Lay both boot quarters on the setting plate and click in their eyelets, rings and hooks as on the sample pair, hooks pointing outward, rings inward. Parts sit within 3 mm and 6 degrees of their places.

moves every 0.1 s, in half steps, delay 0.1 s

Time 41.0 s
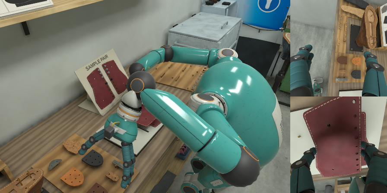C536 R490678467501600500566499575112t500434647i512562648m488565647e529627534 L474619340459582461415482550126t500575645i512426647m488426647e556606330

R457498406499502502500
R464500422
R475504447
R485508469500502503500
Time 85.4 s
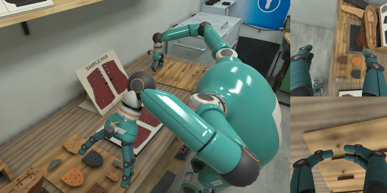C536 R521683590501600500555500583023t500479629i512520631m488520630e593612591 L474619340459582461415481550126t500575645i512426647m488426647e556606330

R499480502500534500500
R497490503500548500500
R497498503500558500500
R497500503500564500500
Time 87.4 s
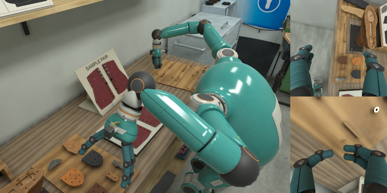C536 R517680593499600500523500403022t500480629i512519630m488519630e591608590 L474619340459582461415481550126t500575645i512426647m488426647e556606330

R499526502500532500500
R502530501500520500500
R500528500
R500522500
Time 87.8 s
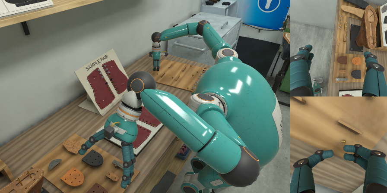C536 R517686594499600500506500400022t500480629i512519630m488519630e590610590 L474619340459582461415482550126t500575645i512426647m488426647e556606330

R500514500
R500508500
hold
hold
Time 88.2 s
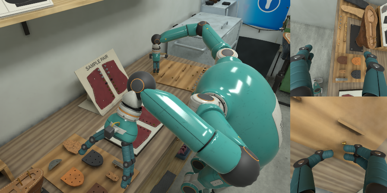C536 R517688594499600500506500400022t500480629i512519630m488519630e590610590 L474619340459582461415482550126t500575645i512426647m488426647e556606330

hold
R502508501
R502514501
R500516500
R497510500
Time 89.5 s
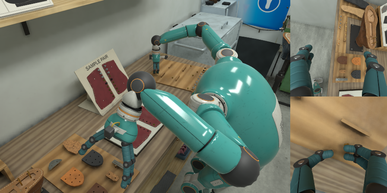C536 R517691595499600500506500400022t500480629i512519630m488519630e589612590 L474619340459582461415482550126t500575645i512426647m488426647e556606330

R500502503
R500502506
R500504506
R499504504
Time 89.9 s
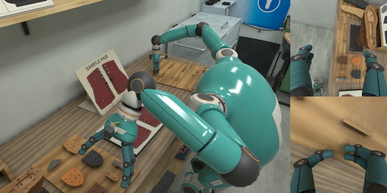C536 R517691596499600500506500400022t500480629i512518630m488519630e589612590 L474619340459582461415482550126t500575645i512426647m488426647e556606330

R499504504
R499502504
R499504504
hold
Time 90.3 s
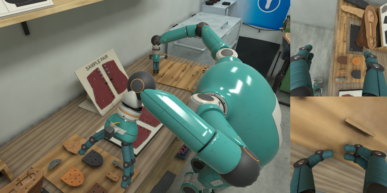C536 R517691597499600500506500400022t500480629i512519631m488519630e589612590 L474619340459582461415481550126t500575645i512426647m488426647e556606330

R500504503
hold
R500500503
R500496503i500500501
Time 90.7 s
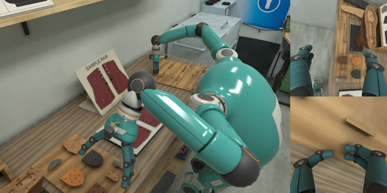C536 R517691597499600500506500400022t500480629i512519630m488519630e589612590 L474619340459582461415481550126t500575645i512426647m488426647e556606330

R499488502
R500482500
R500484500
R498490499i500500499
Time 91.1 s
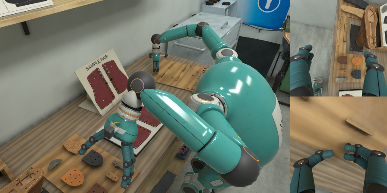C536 R517689598499600500506500400022t500480629i512519631m488519630e590612590 L474619340459582461415481550126t500575645i512426647m488426647e556606330

R498494499
hold
hold
hold
R500484500
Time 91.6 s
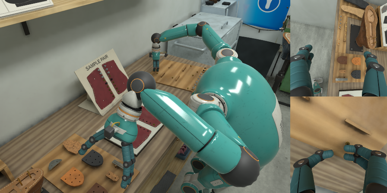C536 R517688597499600500506500400022t500480629i512519630m488519630e590611590 L474619340459582461415481550126t500575645i512426647m488426647e556606330

R500468500t500499500m500501500
R500464500500492500500
R500472500500482500500
R501482498500466500500
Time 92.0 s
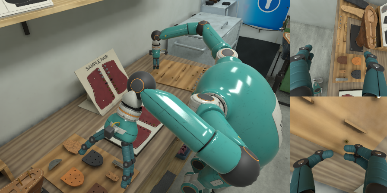C536 R517682597499600500509500400023t500479629i512519630m488519630e591609590 L474619340459582461415481550126t500575645i512426647m488426647e556606330

R503492497500452500500
R503498497500442500500e501494498
R501500496500438500500
R502500494500434500500
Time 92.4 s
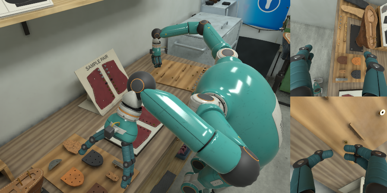C536 R517680597499600500541500409023t500479629i512519630m488520630e591608590 L474619340459582461415482550126t500575645i512426647m488426647e556606330

R504500495500434500500
R503500497500434500500
R501500496500434500500
R502500494500434500500
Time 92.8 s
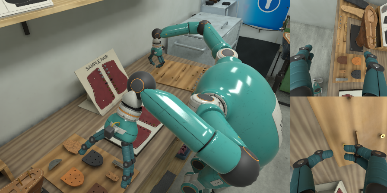C536 R518680595499600499583500444023t500479629i512519630m488520630e592609590 L474619340459582461415481550126t500575645i512426647m488426647e556606330

R502500494500434500500
R503500497500432500500
R501500496500432500500e498496499
R502500494500434500500
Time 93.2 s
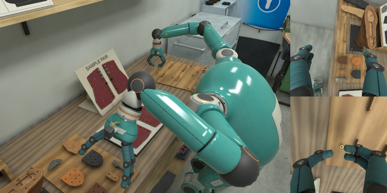C536 R518680594500600499600500491023t500479629i512519630m488520630e592610591 L474619340459582461415482550126t500575645i512426647m488426647e556606330

R502500494500434500500
R503500497500434500500
R503500497500434500500
R501500496500434500500
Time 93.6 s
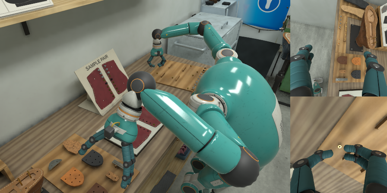C536 R519680593500600499594500534023t500479629i512519630m488520630e592610591 L474619340459582461415481550126t500575645i512426647m488426647e556606330

R501502496500436500500
R501508496500444500500
R503518497500454500500
R501526498500468500500e497504500
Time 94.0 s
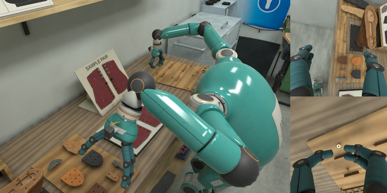C536 R520680592501600499568500573023t500479629i512519630m488520630e593611591 L474619340459582461415481550126t500575645i512426647m488426647e556606330

R501530498500480500500e500502500
R501528498
R501522498500498500500
R500514500
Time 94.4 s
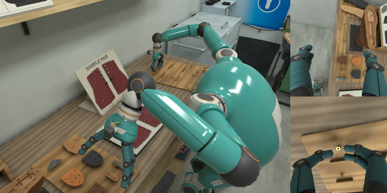C536 R520687592501600500555500584023t500479629i512519630m488520630e592613591 L474619340459582461415482550126t500575645i512426647m488426647e556606330

R500508500
hold
hold
hold
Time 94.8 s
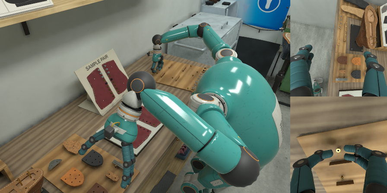C536 R520688592501600500555500584023t500479629i512519630m488520630e592613591 L474619340459582461415482550126t500575645i512426647m488426647e556606330

R500508500t500501500
R500514500t500503499i500498500m500498500
R500516500t500504500i500497500m500497500
R499514502t500501500i500499500m500499500
R500510500t500502499i500498499m500498499
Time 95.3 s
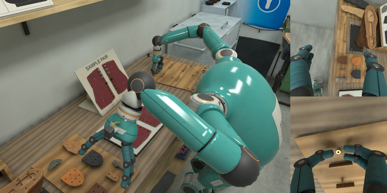C536 R520691592501600500555500584020t500481629i512518630m488518630e592614591 L474619340459582461415482550126t500575645i512426647m488426647e556606330

R500504500t500499500i500499500m500499500
Rt500501499i500498499m500498499
Rt500501501i500499501m500498501
Rt500501500i500499500m500499500
Rt500501501i500499501m500499501
Rt500501500i500499500m500499500
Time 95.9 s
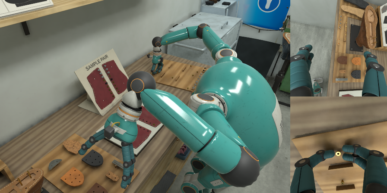C536 R520692592501600500555500584015t500483629i512515630m488516630e591614591 L474619340459582461415482550126t500575645i512426647m488426647e556606330

Rt500499500i500500501m500500501
Rt500501500
hold
Rt500504501i500495500m500495500
Rt500505500
Ri500494499m500494499
Rt500504500i500494500m500494500
Rt500503500i500495500m500495500
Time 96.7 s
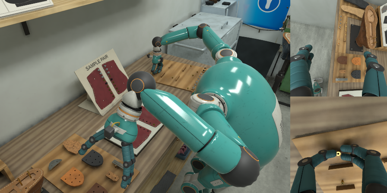C536 R520692592501600500555500584006t500487630i512511631m488511631e591614591 L474619340459582461415482550126t500575645i512426647m488426647e556606330

Rt500503500i500495500m500495500
R500502500t500500499i500500499m500499499
Rt500501498i500500499m500498498
hold
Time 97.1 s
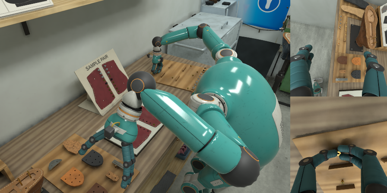C536 R520692592501600500555500584001t500489630i512506630m488508631e591614591 L474619340459582461415481550126t500575645i512426647m488426647e556606330

R500498500t500502499i500499500m500497499
R500494500
R500488500
R500486500
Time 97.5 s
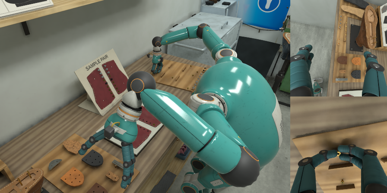C536 R520691592501600500555500584001t500489629i512506630m488508631e592614591 L474619340459582461415482550126t500575645i512426647m488426647e556606330

R500486500
R500488500
hold
R500496500
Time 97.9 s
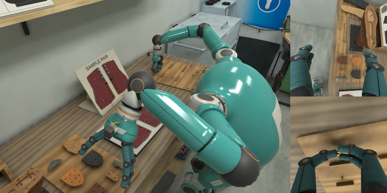C536 R520688592501600500555500584001t500489629i512506630m488508631e592613591 L474619340459582461415481550126t500575645i512426647m488426647e556606330

hold
hold
hold
R500482500
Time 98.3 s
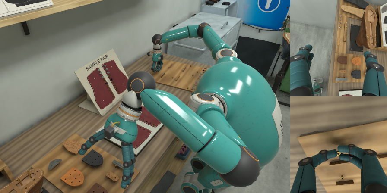C536 R520688592501600500555500584001t500489629i512506630m488508631e592613591 L474619340459582461415482550126t500575645i512426647m488426647e556606330

R500466497
R497462485
R496470465
R494482437
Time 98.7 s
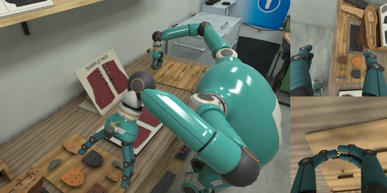C536 R520681588501600500555500584001t500489629i512506630m488508631e593611591 L474619340459582461415481550126t500575645i512426647m488426647e556606330

R490490410
R487496389e469486490
R486500380
R486502378
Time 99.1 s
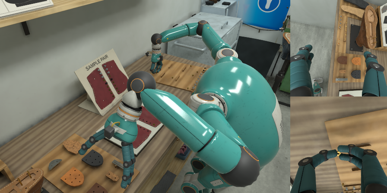C536 R517680569500600500555500584001t500489629i512506630m488508631e589609590 L474619340459582461415482550126t500575645i512426647m488426647e556606330

R485502376
R485500376
R486500378e431494467
R487500376e424492459
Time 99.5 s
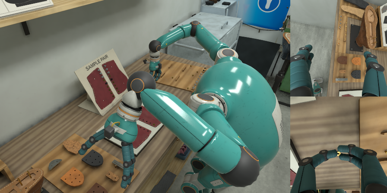C536 R513680539500600500555500584001t500489629i512506630m488508631e572608583 L474619340459582461415482550126t500575645i512426647m488426647e556606330

R489500375e421492451
R489498377e422494444
R487500376e421496435
R485500376e423496427
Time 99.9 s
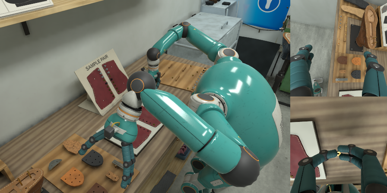C536 R511680515501600500555499584001t500489629i512506630m488508631e559607575 L474619340459582461415482550126t500575645i512426647m488426647e556606330

R485500376
R487500373
R489500375
R489498377
